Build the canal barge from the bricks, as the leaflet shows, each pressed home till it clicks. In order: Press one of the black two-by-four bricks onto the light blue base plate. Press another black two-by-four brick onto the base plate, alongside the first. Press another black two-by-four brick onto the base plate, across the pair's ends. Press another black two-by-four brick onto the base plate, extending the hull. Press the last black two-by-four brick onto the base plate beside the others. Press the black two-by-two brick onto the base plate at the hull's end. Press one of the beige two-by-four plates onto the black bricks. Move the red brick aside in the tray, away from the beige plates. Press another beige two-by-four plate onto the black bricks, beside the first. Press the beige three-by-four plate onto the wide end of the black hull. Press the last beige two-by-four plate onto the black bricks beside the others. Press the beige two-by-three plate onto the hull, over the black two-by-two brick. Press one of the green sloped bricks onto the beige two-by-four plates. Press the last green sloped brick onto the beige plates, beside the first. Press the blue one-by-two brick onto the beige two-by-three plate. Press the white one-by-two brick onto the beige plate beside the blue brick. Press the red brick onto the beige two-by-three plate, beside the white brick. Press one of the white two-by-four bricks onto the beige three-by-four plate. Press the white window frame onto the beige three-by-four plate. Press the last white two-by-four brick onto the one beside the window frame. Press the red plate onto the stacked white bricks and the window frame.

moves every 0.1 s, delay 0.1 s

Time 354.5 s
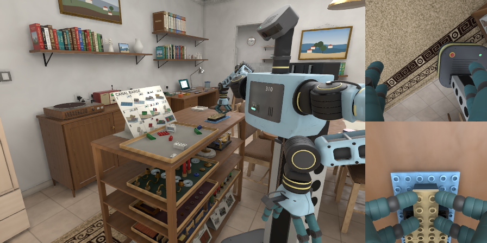C515 R576597645502600500577498436018t519483608i519517608m481517608r481484607e592509574 L568600356503600499469502595112t519566631i519434631m481434631r481566631e634526336

Rt500502500m500497499
R500501496i500497499
Rt500499501i500499500m500499500r500499500
Rt500495501i500504501m500504501r500495501
Rt500492501i500507501m500507501r500492502
Rt500492501i500508501m500508501r500492502
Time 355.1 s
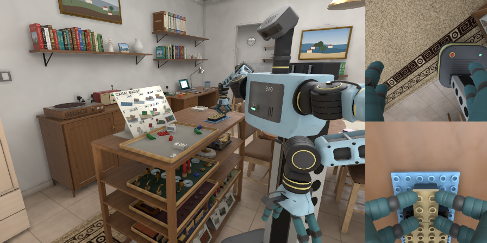C515 R576597645502600500577498436019t519483608i519517609m481517608r481482608e593509574 L568600356503600499469502595112t519566631i519434631m481434631r481566631e634526335

R499500497r500495501
hold
Ri500501500
Rr500498501
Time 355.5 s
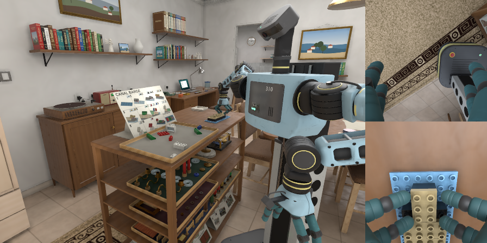C515 R576597645502600500577498436033t519475609i519525609m481524609r481476609e592510574 L568601356503600499469502595112t519566631i519434631m481434631r481566631e634526335

hold
R499499497r500497501
R499498496
R500496496r500497501
R500493496r500499500
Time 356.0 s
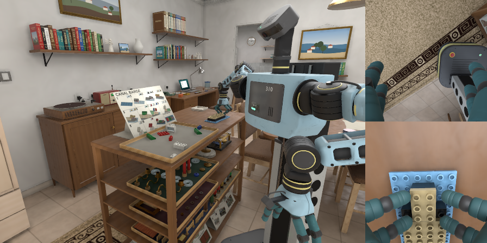C515 R576597645502600500577498436034t519475609i519525609m481525609r481475610e592509574 L568601356503600499469502595112t519566631i519434631m481434631r481566631e634526335

R499489496500501500500
R497482494500505500500r500500499
R495476493501509501500r500501500
R493471490501509501500r500500501
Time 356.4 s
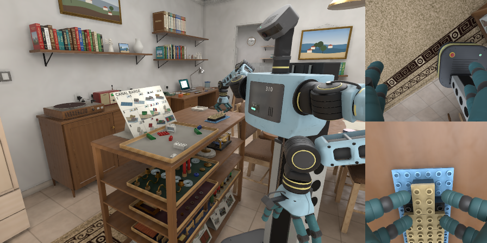C515 R576593644502600500575498434034t519475609i519525609m481525609r481475609e593507573 L568601356503600498469502595112t519566631i519434631m481434631r481566631e634526335

R491471489r500500501
R493478490
hold
hold
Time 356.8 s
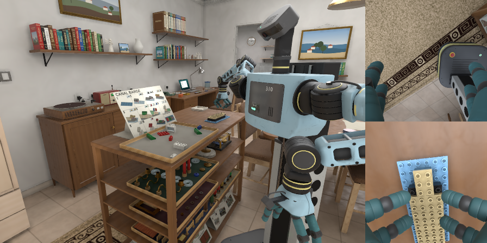C515 R573584642501600501571500430034t519475609i519525609m481525609r481475610e594500570 L568601356503600499469502595112t519566631i519434631m481434631r481566631e634526335

hold
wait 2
Rt500499501i500501501m500501501
Rt500495507i500505507m500505507r500495506
Rt500483517i500518517m500518517r500482516
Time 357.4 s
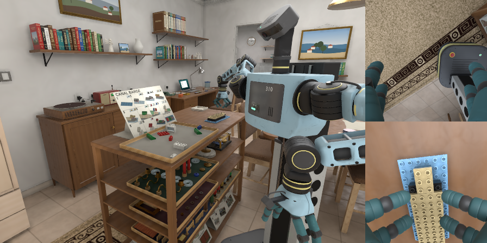C515 R573584642501600500571500430035t519475610i519525610m481525610r481475610e594500570 L568601356503600499469502595112t519566631i519434631m481434631r481566631e634526336

Rt500470520i500532520m500532520r500468520
Rt500467515i500531516m500532516r500468516
Rt500478506i500526507m500526507r500474507
Ri500514501
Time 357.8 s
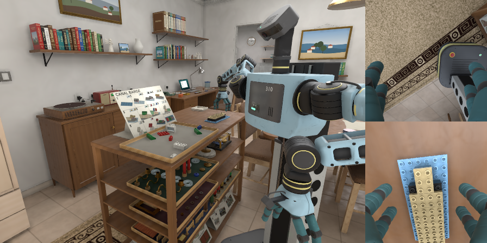C515 R573584642501600500571500430099t519441632i519556631m481556631r481444631e594500570 L568601356503600499469502595112t519566631i519434631m481434631r481566631e634526336

Rt500496500
Rt500497500
Rt500499500i500500499m500499500r500501500
R499498498i500499500m500499500r500501500
R498496497
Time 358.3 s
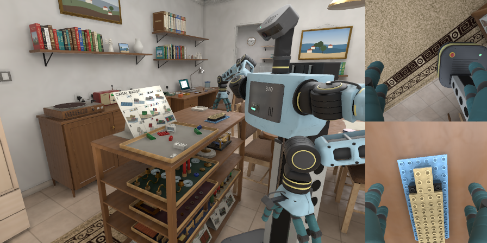C515 R573584642501600500571500430112t519435632i519565631m481565631r481435631e594500570 L568601356503600499469502595112t519566631i519434631m481434631r481566631e634526336

R495494494
R492493490
R486493485
R481493480
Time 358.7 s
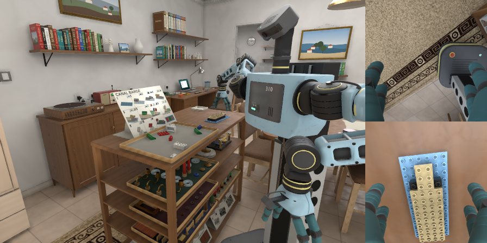C515 R572582641501600500571500430112t519435632i519565631m481565631r481435631e593499569 L568601356503600498469502595112t519566631i519434631m481434631r481566631e634526335

R476494475
R472495472t500501500i500499500r500501500
R468497468499501500500t500503501i500493502m500494502r500506502
R463499464t500503500i500497500m500496500r500503500
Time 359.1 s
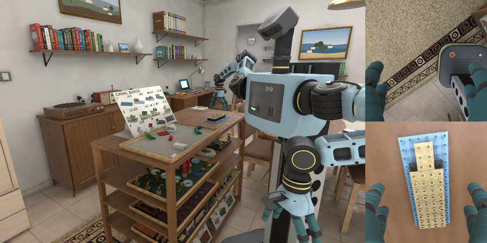C515 R565580634501600501571500429112t519436632i519564631m481565631r481436631e593493567 L568601356503600498469502595112t519566631i519434631m481434631r481566631e634526335

R458500460499502500500t500503501i500493502m500493502r500507502
R454501457500502500500t500510502i500484503m500484503r500516503e489490497
R451500455500503501500t500501500i500499500m500499500r500501500
R449500453499503501500t500506501i500490502m500490502r500510502
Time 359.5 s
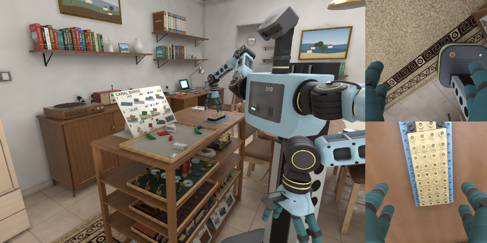C515 R552580622502600501570499428095t519443633i519553634m481554634r481446634e589487564 L568601356503600498469502595112t519566631i519434631m481434631r481566631e634526335

R448500452499503501500t500498498i500505497m500504497r500495497
R448501452499503500500t500500498i500502497r500497497
R448502451499503500500t500499498m500504497r500496497
R449501451499503501500t500502499i500499499m500499499r500500499
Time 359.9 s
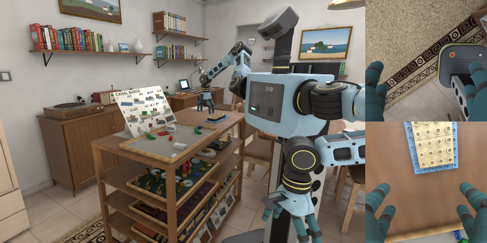C515 R536580608501600500567499426096t519443632i519555632m481555632r481444632e583483561 L568601356503600498469502595112t519566631i519434631m481434631r481566631e634526336

R450501451499503501500t500504500r500503500
R451501452499503501500t500506501i500490501m500491501r500509501
R451502453500503501500t500514501i500477501m500479501r500522501
R451502453500503500500t500504500i500496500m500496500r500503500e476503503
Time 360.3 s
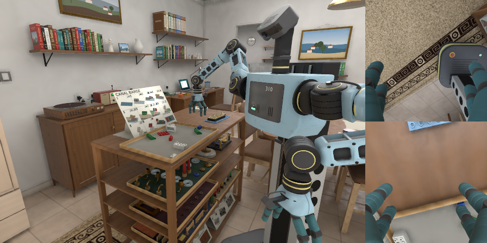C515 R521580593501600500565499424086t519448632i519550632m481551632r481449632e575479560 L568601356503600498469502595112t519566631i519434631m481434631r481566631e634526336

R451502453499503500500t500500499m500502499e480510509
R451501454499503501500t500503499i500498499m500496499r500503499
R450501454499503501500t500501499i500503499m500502499r500499499
R450501453500503501500t500503500i500499499m500499499r500502499
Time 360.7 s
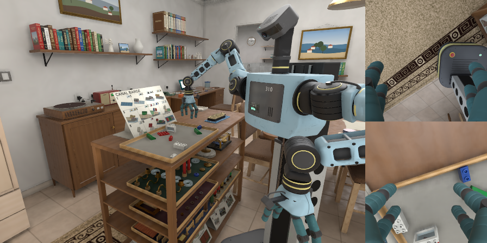C515 R506581579502600500562499422074t519454631i519544632m481544632r481455632e566480560 L568601356503600498469502595112t519566631i519434631m481434631r481566631e634526336

R450502451500503501500t500504500i500496500m500496500r500503500
R450503451499503501500t500501500i500499500m500500499r500499500
R450503451499503501500t500504500i500494500m500494500r500505500
R450503452499503501500t500501500i500501500m500501500r500501500
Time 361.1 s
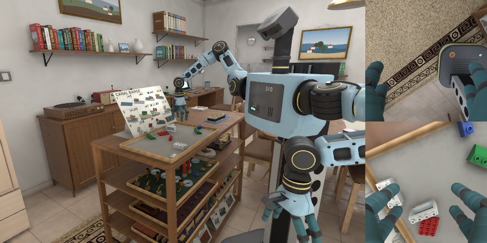C515 R491581564501600500560499420069t519456631i519542631m481543631r481456632e554482559 L568601356503600498469502595112t519566631i519434631m481434631r481566631e634526336

R449503453499503501500
R449503455499503501500t500499500m500502500
R450504457499503501500
R453505460500503501500
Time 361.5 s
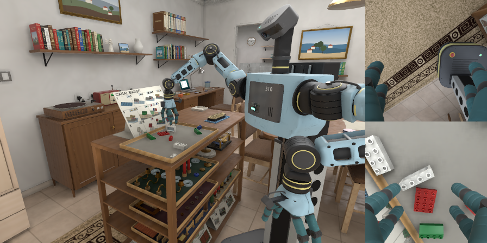C515 R476582550502600500557499418069t519457631i519542631m481543631r481458632e540486556 L568601356503600498469502595112t519566631i519434631m481434631r481566631e635526336

R458505463
R463505466499502501500
R468504470
R472504474499501501500e484513493
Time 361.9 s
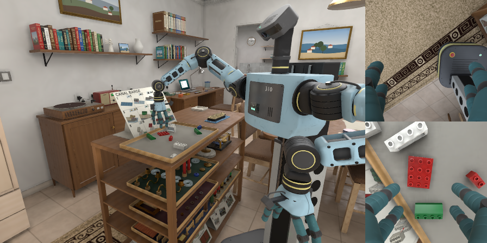C515 R464583539502600500555499417069t519457631i519543631m481543631r481458632e528490549 L568601356503600498469502595112t519566631i519434631m481434631r481566631e635526336

R476505479
R480505484500501501500e491513501
R486506488
R491506492
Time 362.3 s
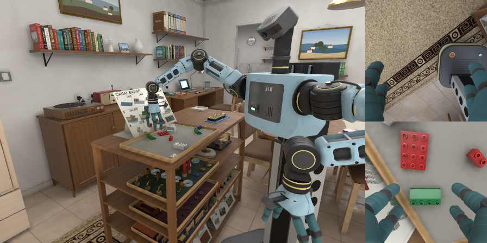C515 R457584532502600499554499416070t519457631i519543631m481543631r481458632e522494544 L568601356503600498469502595112t519566631i519434631m481434631r481566631e635526336

hold
hold
hold
R498501499
hold
